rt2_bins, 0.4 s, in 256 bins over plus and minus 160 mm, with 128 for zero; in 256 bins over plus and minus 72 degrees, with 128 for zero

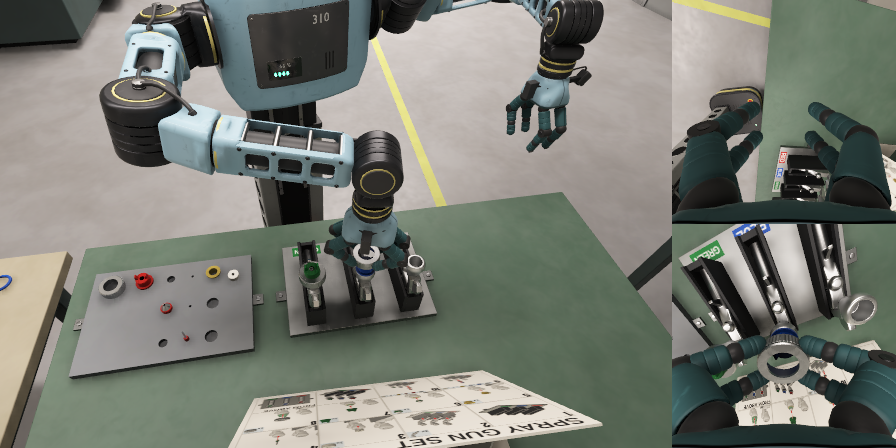R 497 -32 156, 0 0 -100, 58 82 0, 26, tips 19 -22 108, 19 20 108, -19 20 108, -19 -21 108. L 380 401 216, 9 -1 -100, 99 -9 9, 49, tips 19 33 131, 19 -33 131, -19 -33 131, -19 33 131. Base. Camera 830 -237 715, -59 26 -77, 40 92 1

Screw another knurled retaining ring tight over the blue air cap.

0 128 127 109 128 128 128 229 128 128 128 128 128 128 128 128 128 128 128 128 128 128 128 128 128 128 142 128 128 128 128 128 128 128 128 128 128 128 128 128 128 128
